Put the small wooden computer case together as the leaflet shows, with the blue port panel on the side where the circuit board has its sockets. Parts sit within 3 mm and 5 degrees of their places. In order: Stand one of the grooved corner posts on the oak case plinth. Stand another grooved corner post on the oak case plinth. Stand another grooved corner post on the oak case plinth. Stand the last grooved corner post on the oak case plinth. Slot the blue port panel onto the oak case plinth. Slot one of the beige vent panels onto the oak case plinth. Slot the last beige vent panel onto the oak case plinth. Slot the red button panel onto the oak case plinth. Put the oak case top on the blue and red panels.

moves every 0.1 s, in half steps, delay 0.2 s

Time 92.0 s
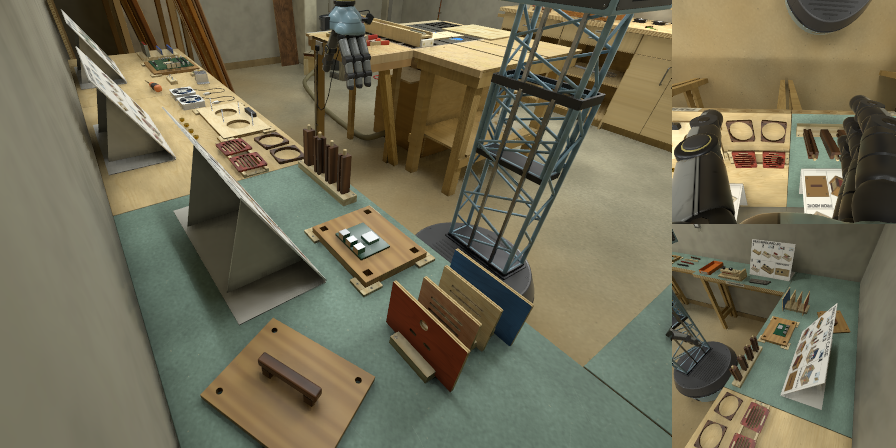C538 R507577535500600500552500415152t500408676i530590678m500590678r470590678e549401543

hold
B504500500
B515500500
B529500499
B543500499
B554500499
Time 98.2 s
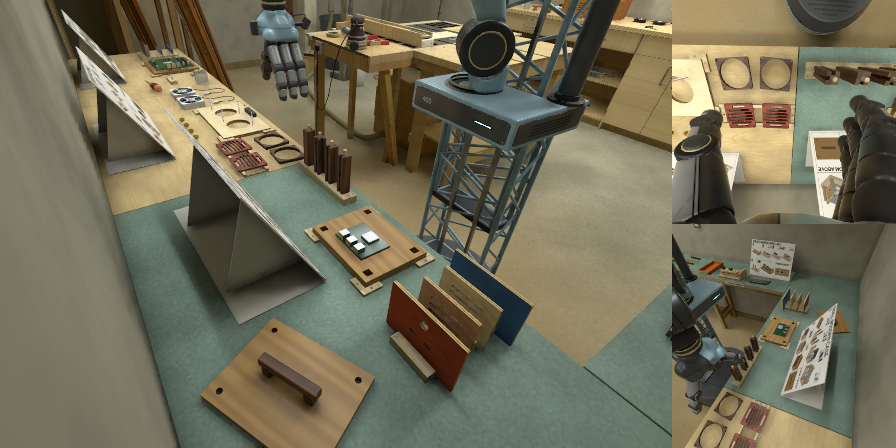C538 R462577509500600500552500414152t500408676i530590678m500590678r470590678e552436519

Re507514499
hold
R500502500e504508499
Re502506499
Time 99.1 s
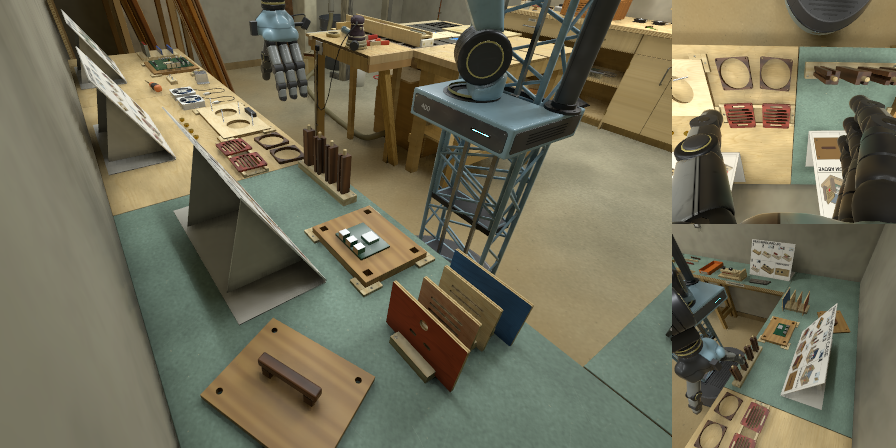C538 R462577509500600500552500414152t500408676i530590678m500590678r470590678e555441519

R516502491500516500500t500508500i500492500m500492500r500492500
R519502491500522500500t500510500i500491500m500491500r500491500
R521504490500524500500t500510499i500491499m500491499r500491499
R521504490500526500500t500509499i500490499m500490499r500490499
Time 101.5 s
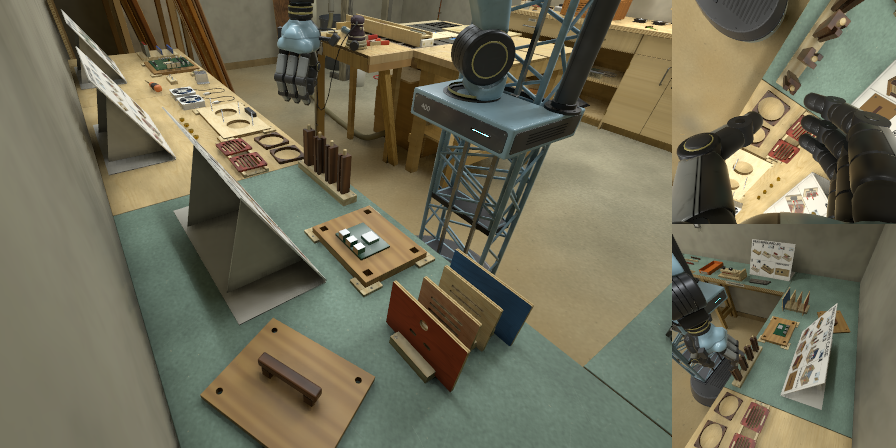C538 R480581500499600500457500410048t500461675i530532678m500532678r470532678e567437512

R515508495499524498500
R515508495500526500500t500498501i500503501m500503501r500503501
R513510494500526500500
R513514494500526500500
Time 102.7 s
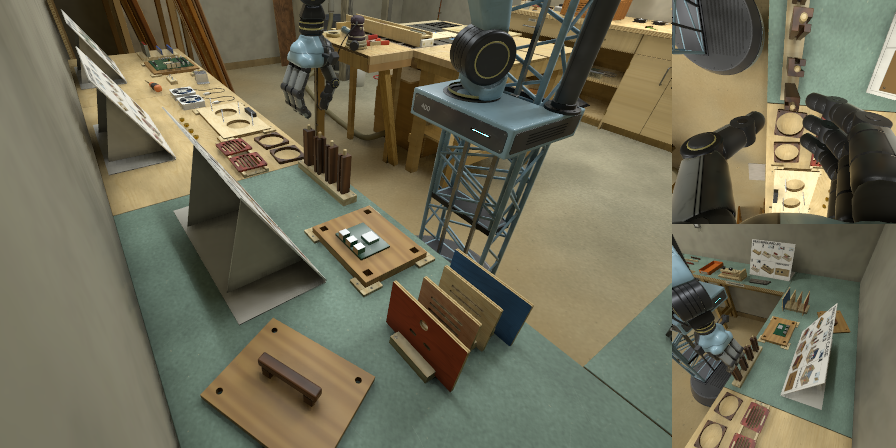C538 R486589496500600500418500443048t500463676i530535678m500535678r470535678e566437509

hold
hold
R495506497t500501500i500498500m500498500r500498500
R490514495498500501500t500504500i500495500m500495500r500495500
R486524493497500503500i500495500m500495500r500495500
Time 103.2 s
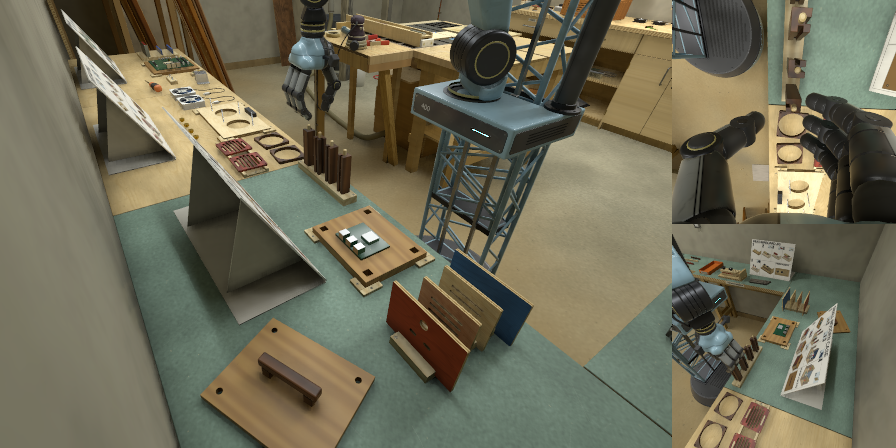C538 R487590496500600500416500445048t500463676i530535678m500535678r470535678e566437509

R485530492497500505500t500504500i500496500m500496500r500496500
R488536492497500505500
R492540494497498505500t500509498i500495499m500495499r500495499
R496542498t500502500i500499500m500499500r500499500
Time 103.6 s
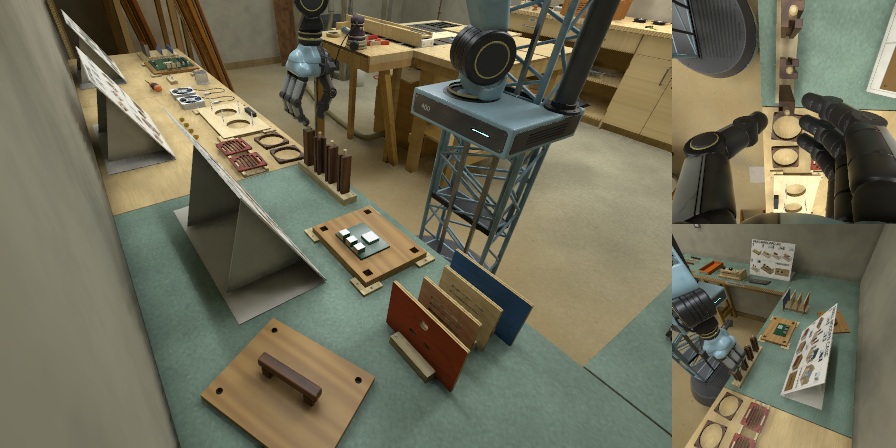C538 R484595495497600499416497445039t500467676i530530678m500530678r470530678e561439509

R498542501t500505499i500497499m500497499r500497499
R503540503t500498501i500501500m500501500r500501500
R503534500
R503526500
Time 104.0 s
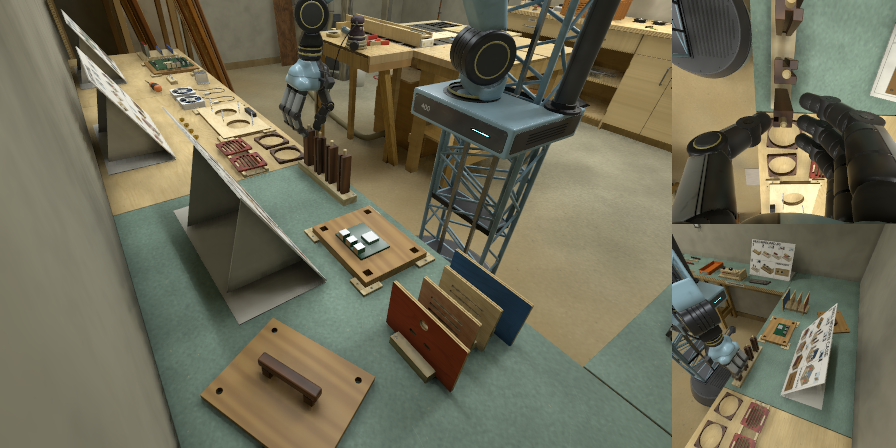C538 R483604494496600497417495445032t500472675i530527678m500527678r470527678e554441508

R500520500
hold
hold
hold
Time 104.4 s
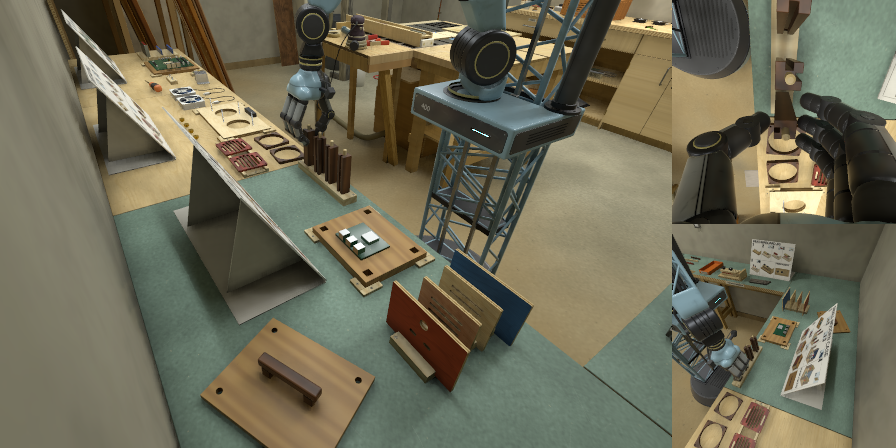C538 R483609494496600497417495445034t500470676i530528678m500528678r470528678e549443508

hold
R499500498t500501500i500499500m500499500r500499500
R500500497t500504500i500496500m500496500r500496500
Ri500492500m500492500r500492500
Rt500504500i500496500m500496500r500496500
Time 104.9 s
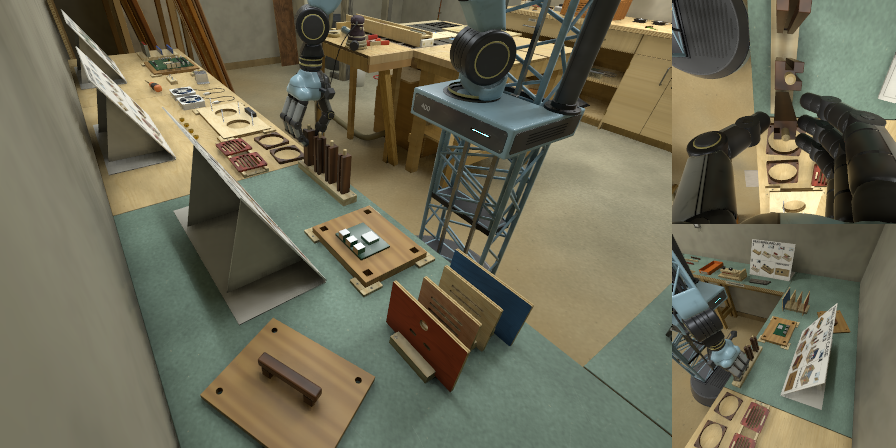C538 R483609494496600497417495445034t500470676i530528678m500528678r470528678e549443508

Rt500504500i500496500m500496500r500496500
Rt500504500i500496500m500496500r500496500
Rt500504500
Rt500504499i500499500m500498500r500499500
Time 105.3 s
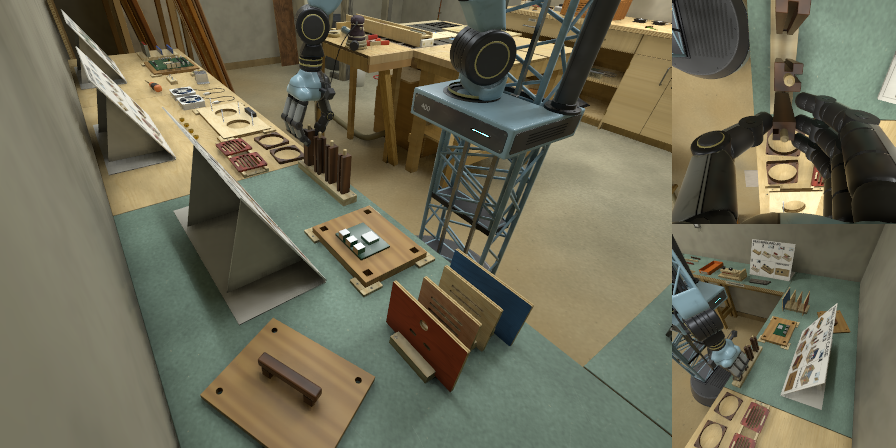C538 R483609494496600497417495445024t500475676i530522678m500522678r470522678e549443508

Rt500512495i500496498m500494497r500496498
Rt500520491i500492496m500489495r500492496
Rt500518492i500493497r500493497
Ri500494498m500484495r500494498
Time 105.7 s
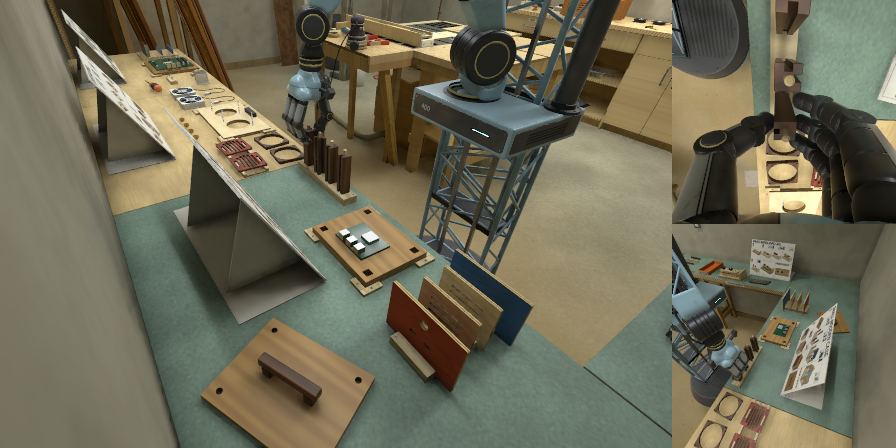C538 R483609494496600497417495445021t500477675i530518677m500522678r470518677e549443508

Rt500514495m500481495
R500500500t500513495i500498500r500498500
Rt500512496
R503500500500500500500t500511496i500500501r500500501
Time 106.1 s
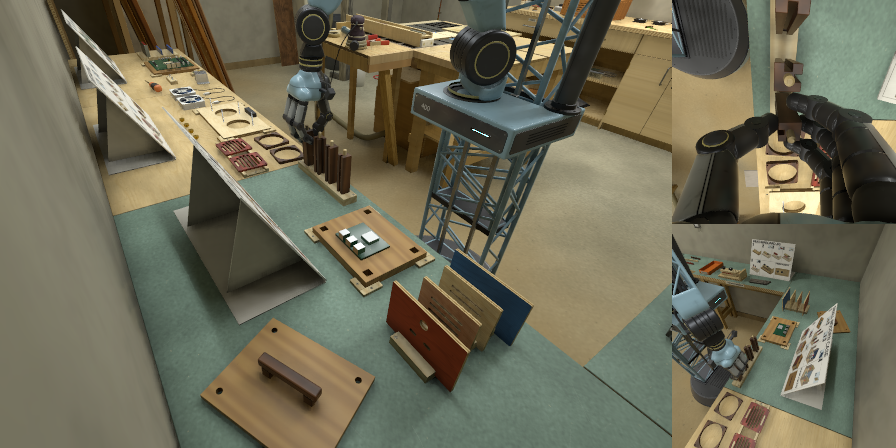C538 R483609494495600497417495445019t500482674i530510674m500525678r470510674e549443508

R504500502498500501500t500510497i500501501m500485496r500501501
R504498502498500504500t500508497i500502501m500486496r500502501
R504494502498500504500t500506498i500503501m500487496r500503501
R503490500t500503499i500504501m500488497r500504501
R501486502t500502499i500504501m500489497r500504501
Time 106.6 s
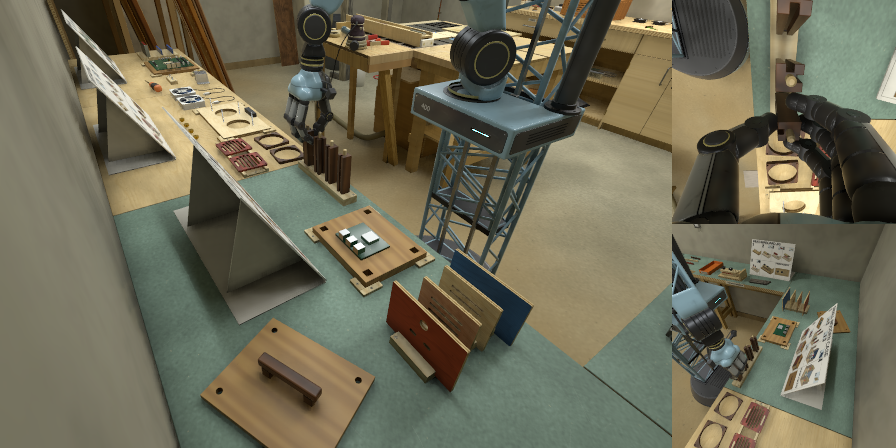C538 R484609494494600496417493445020t500482675i530511675m500525679r470511675e550443508

R500484500t500502499i500503501m500490497r500503501
R500482500m500488497
R500480500t500506498i500500501m500488496r500500501
R500476500t500508498i500499500r500499500
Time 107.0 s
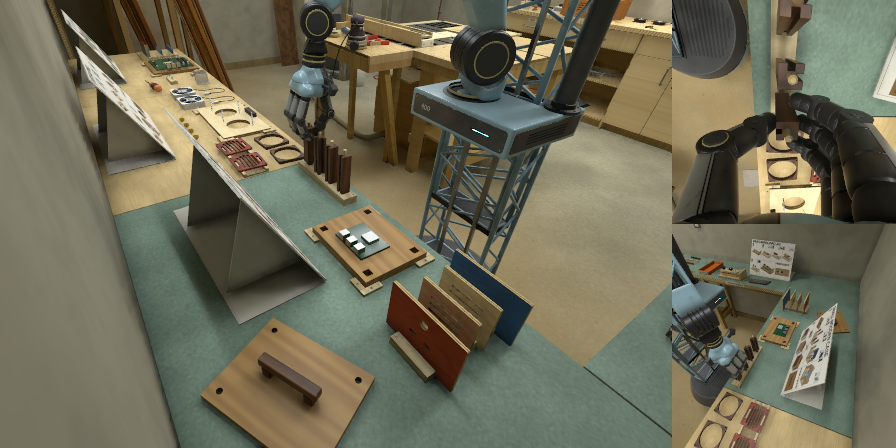C538 R484606494493600496417492445021t500479675i530515676m500523679r470515676e553442509

R500472500
R500470500m500488496
R500472500t500506498m500490497
R500476500t500505498
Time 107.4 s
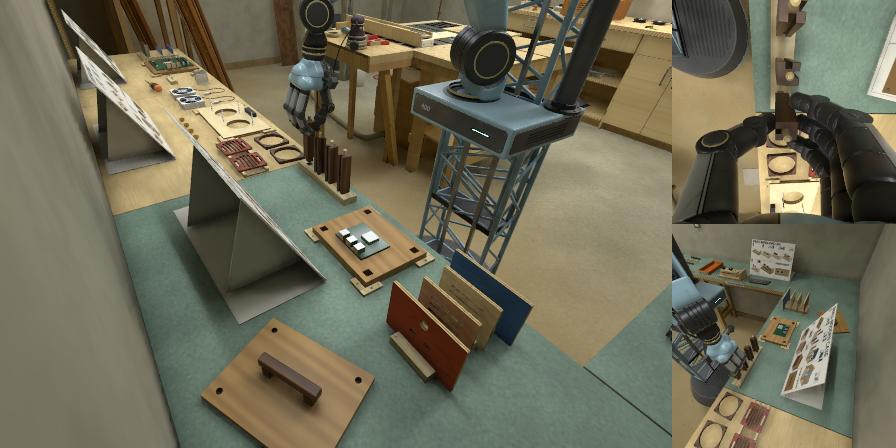C538 R484601494493600496417492445020t500479675i530515677m500523679r470515677e557440509

R500480500t500504498i500501500m500491497r500501500
R500486500t500503499
hold
Rt500505498m500490496
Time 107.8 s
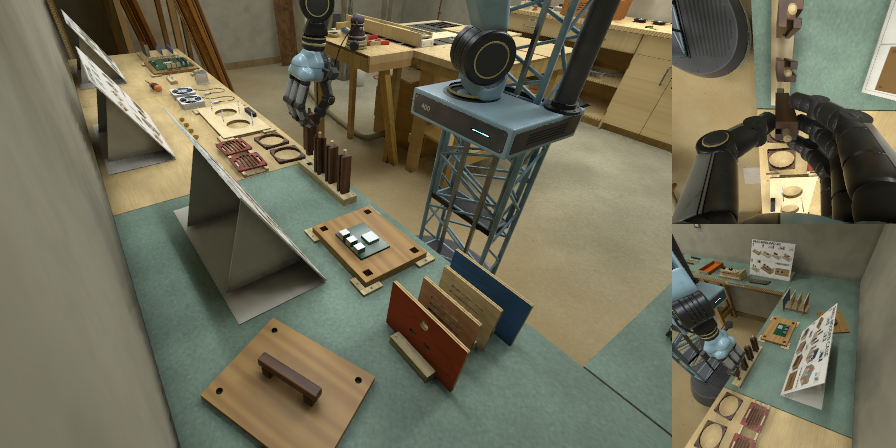C538 R484596494493600496417492445021t500479676i530515677m500523679r470515677e562438510

Rt500507498i500499500m500489497r500499500
hold
R496498498t500508498m500489497
R486496491t500507498
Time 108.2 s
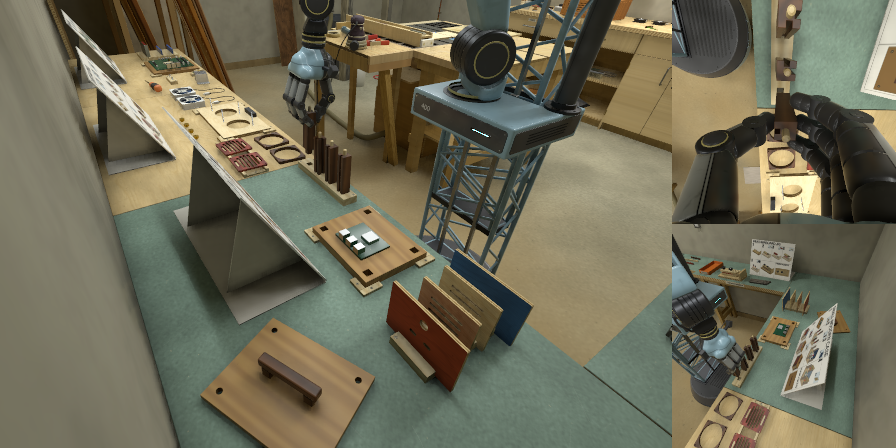C538 R484596494493600496417492445021t500478676i530515677m500522678r470515677e562438510

R472492480500502500500t500506498m500491497
R457488463500508500500t500505498i500501500r500501500
R450486445500518500500t500504499
R464490434499526498500t500503499m500492497
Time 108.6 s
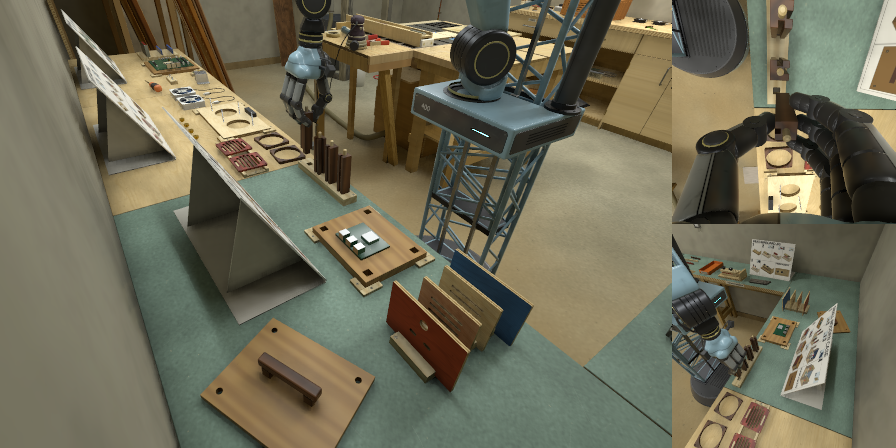C538 R481595492493600496417492445020t500479676i530514677m500522679r470514677e561439509

R481494429499532498500
R500498433500536500500m500491497
R510498438498536501500t500505498
R518500442498536501500t500506498m500491497
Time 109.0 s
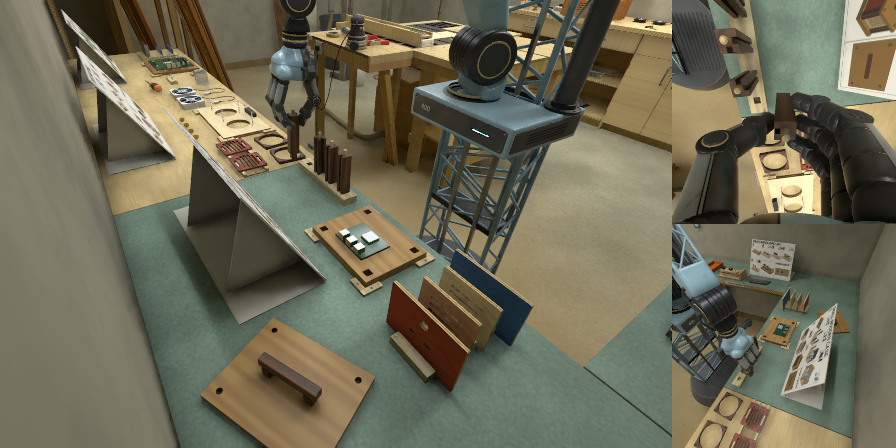C538 R474593480494600497408493460021t500478676i530515677m500522678r470515677e556441503

R518500445499536498500
R518502445499536498500t500506498m500490497
R517504446499536498500i500499500
R518504450500536500500r500499500
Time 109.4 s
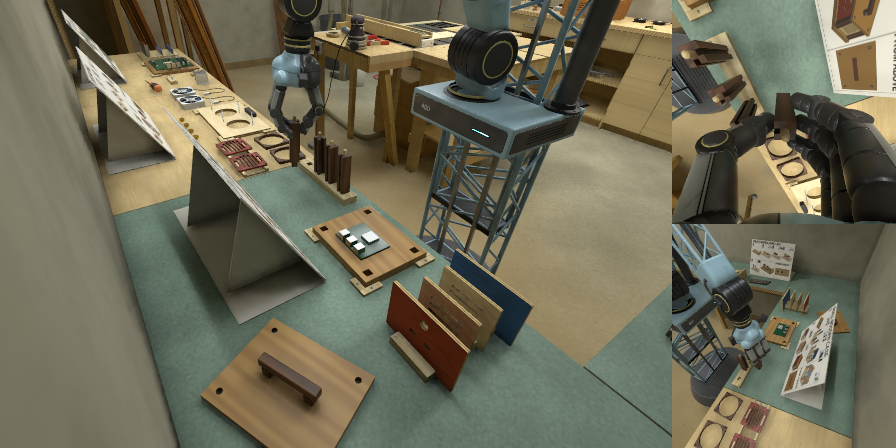C538 R477593468493600498401493485021t500478676i530515677m500522678r470515677e557441497

R517502453500536500500
R516502454499534498500
R514500456499534498500
R515502453499536498500
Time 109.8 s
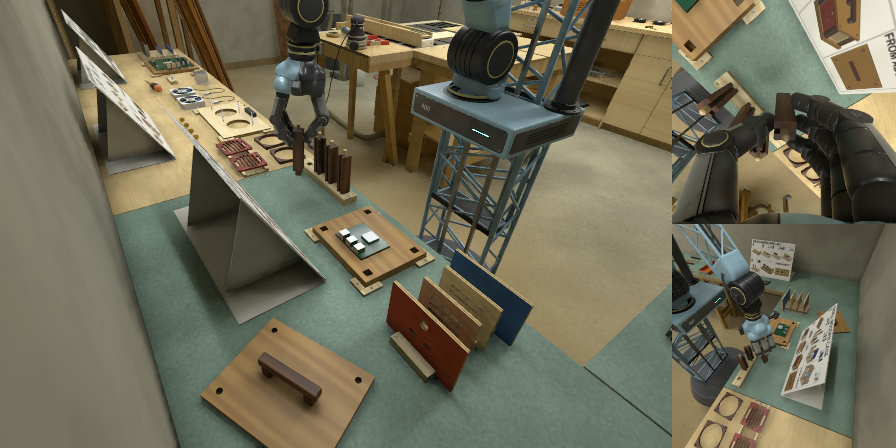C538 R480594457493600500401493512021t500478676i530515677m500522678r470515677e558442491

R518502450499536498500t500505498i500501500r500501500
R519502452500536500500m500491497
R517502453500536500500
R518502450499536498500t500506498m500490497
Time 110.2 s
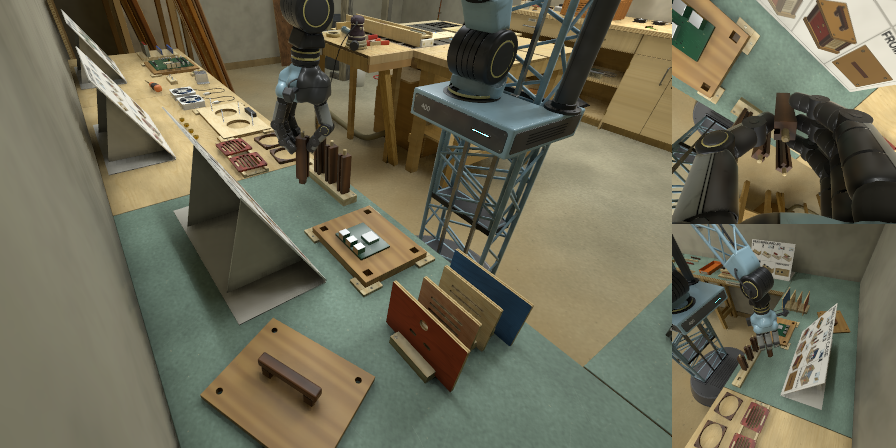C538 R483594447495600501407495536021t500478676i530515677m500522678r470515677e559443485

R518502447499536498500t500507498i500499500r500499500e502508475
R519502446499536498500t500508498m500489497e503508473
R522502443499536498500e505508469
R523506438499534498500t500507498e505510464
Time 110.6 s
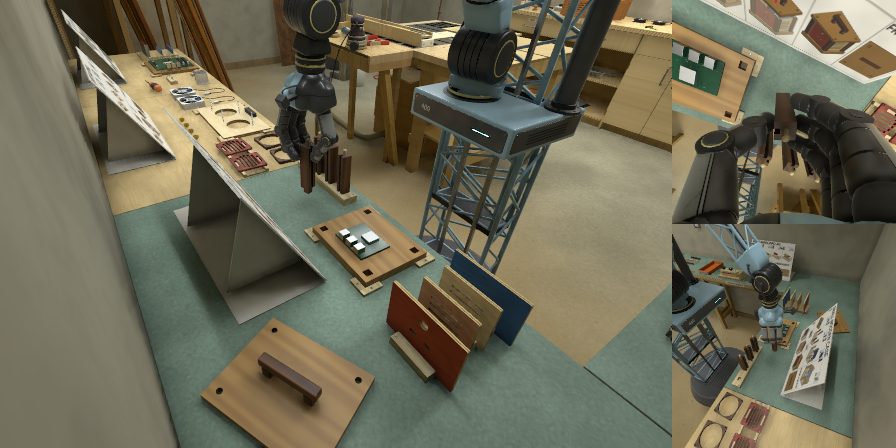C538 R487594437496600502420495559021t500478676i530515677m500522678r470515677e560444479

R526512435500534500500t500505498m500490497e504514459
R526522438500530500500t500504499i500501501m500491497r500501501
R525528444500524500500t500503499m500492497
R521532458499514498500t500503499i500502500r500502500
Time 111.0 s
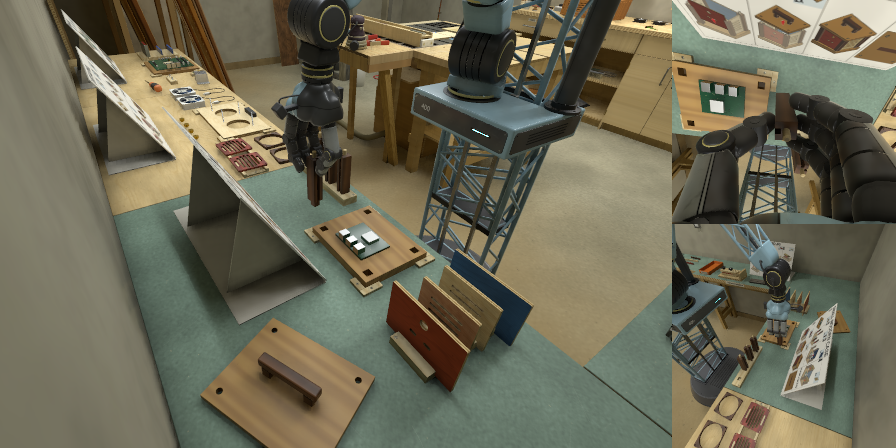C538 R491596425497600503437496578020t500479676i530514677m500522679r470514677e561446472

R515526471t500502499m500493498
R508514488i500502500m500494498r500502500
Rt500504499i500500501m500493498r500500501
Rt500508498i500499500m500491498r500499500
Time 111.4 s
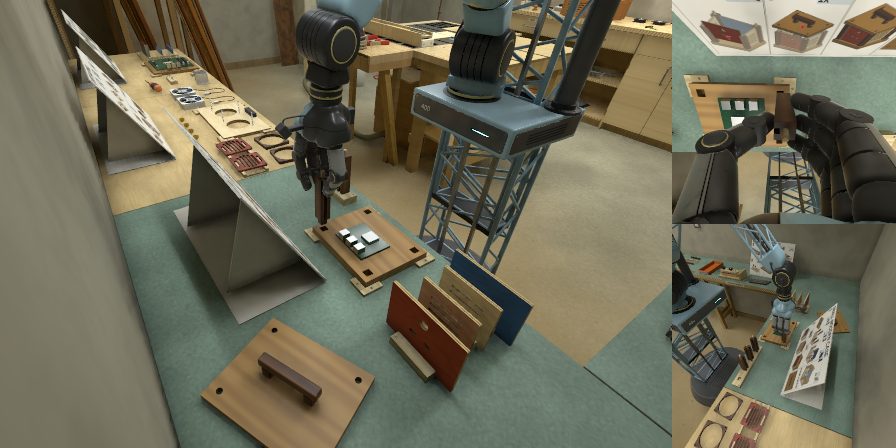C538 R496602415498600503447496584021t500477676i530516677m500522678r470516677e560450464

R500500500t500509497i500497499m500491497r500497499
Rt500508497i500498499r500498499
R500502500t500505498i500499500m500492497r500499500
R501504502t500504499i500501501m500492498r500501501
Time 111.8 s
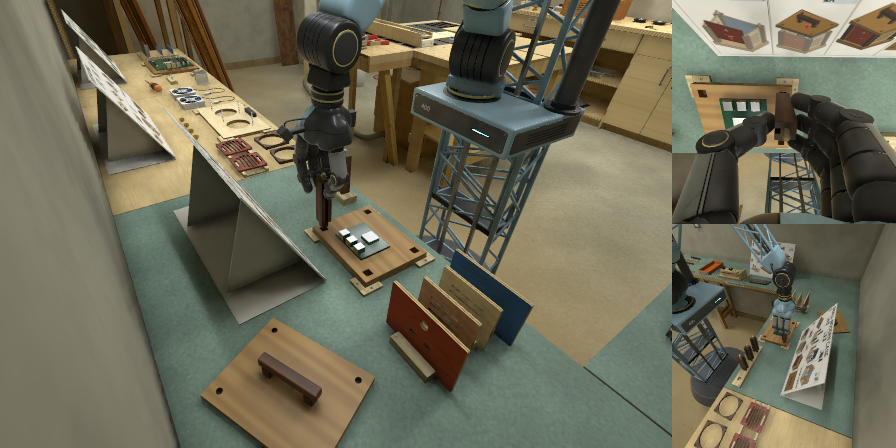C538 R496602415498600503446497584021t500478676i530516677m500522679r470516677e560450464

R500506503499500498500t500503499
R500508503i500501500r500501500
R500506503t500502499m500493498
R500504503499498498500i500501500r500501500
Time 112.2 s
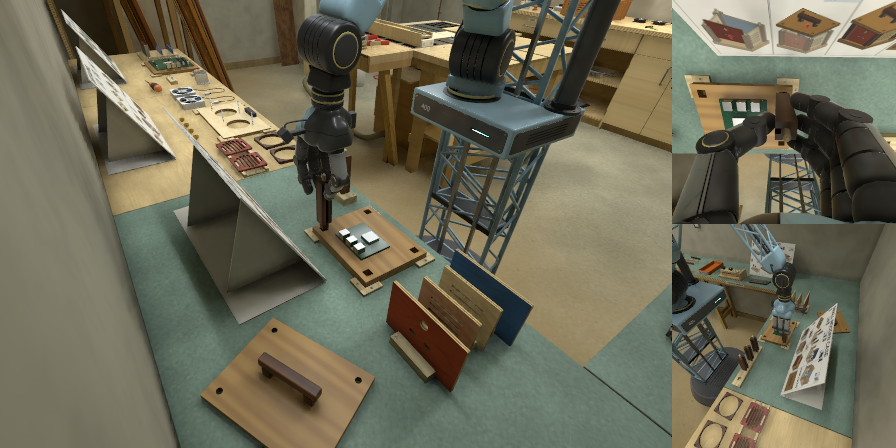C538 R496603415498600502446497584021t500478676i530516678m500523679r470516678e560450464

R501502502
Rt500505499m500492498
Rt500506498i500499500m500492497r500499500
hold
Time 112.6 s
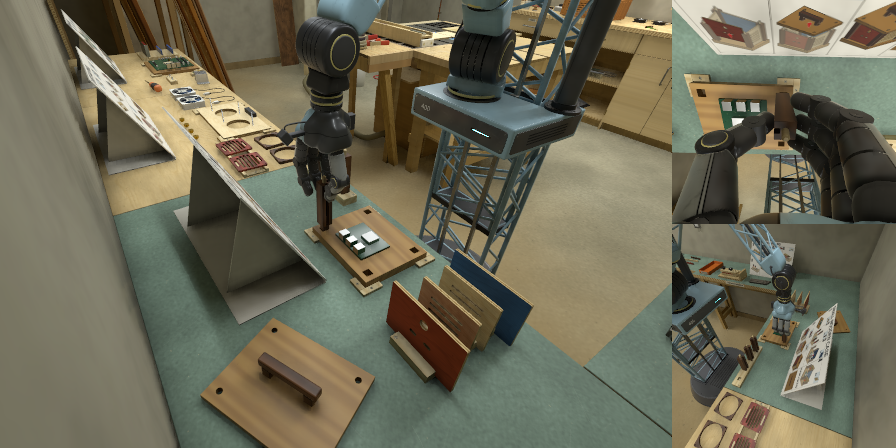C538 R496604415499600501446498584021t500477676i530516677m500522679r470516677e559450464

R498500501
R497500503t500505499m500493498
R497500503t500504499
R497500503i500501500r500501500
